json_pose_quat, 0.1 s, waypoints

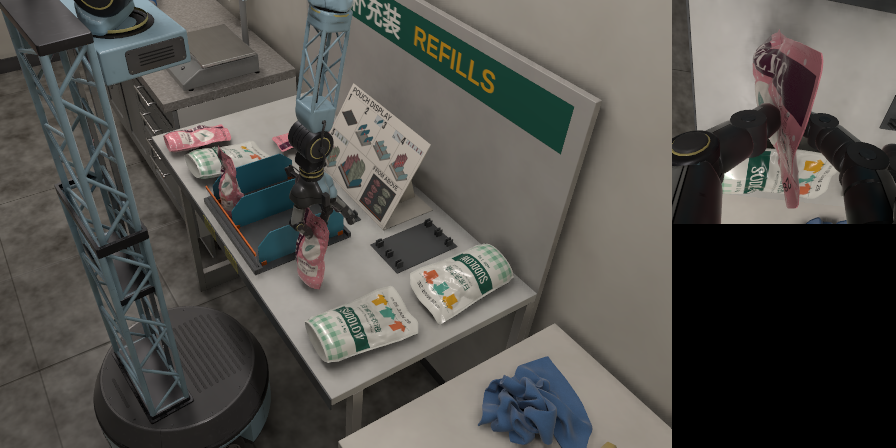R 327 -385 196, 0 0 -100, 100 3 0, 1, tips 0 -14 176, 30 105 172, 0 10 179, -30 102 173. Camera -361 -1431 1301, 44 61 -66, 81 -59 0
{"arm": {"position": [0.327, -0.385, 0.196], "rotation": [0.000, -0.696, -0.718, -0.002], "gripper": 0.001, "thumb": [0.000, -0.014, 0.176], "index": [0.030, 0.105, 0.172], "middle": [0.000, 0.010, 0.179], "ring": [-0.030, 0.102, 0.173]}}

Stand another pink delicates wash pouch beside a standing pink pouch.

{"arm": {"position": [0.327, -0.385, 0.212], "rotation": [0.001, -0.696, -0.718, -0.002], "gripper": 0.000, "thumb": [0.000, -0.003, 0.172], "index": [0.030, 0.106, 0.172], "middle": [0.000, -0.006, 0.171], "ring": [-0.030, 0.100, 0.174]}}
